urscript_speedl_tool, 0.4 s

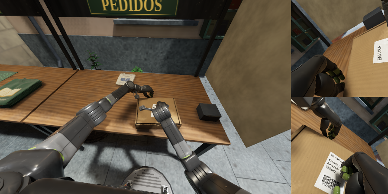R 89 559 391, 2 99 12, 24 -12 96, 7, tips 16 17 107, 20 35 72, 6 43 74, -10 40 66, -21 39 60. L 41 581 567, 33 94 12, -86 35 -38, 3, tips 15 -38 124, 21 -56 125, 4 -56 125, -13 -57 122, -27 -58 109. Base. Camera 1463, 0 72 70, 100 0 0

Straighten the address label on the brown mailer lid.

speedl(in_tool([-0.004, -0.032, 0.011, 0.15, 0.00, -0.07]), a=5) # right
rq_move(236) # right
set_thumb([0.000, 0.000, 0.000]) # right
set_index([0.000, 0.000, 0.000]) # right
set_middle([0.000, 0.000, 0.000]) # right
set_ring([0.000, 0.000, 0.000]) # right
set_little([0.000, 0.000, 0.000]) # right
speedl(in_tool([0.026, -0.054, 0.019, 0.00, 0.14, -0.08]), a=5) # left
rq_move(248) # left
set_thumb([0.000, 0.000, 0.000]) # left
set_index([0.000, 0.000, 0.000]) # left
set_middle([0.000, 0.000, 0.000]) # left
set_ring([0.000, 0.000, 0.000]) # left
set_little([0.000, 0.000, 0.000]) # left
set_base([0.000, 0.000, 0.000])
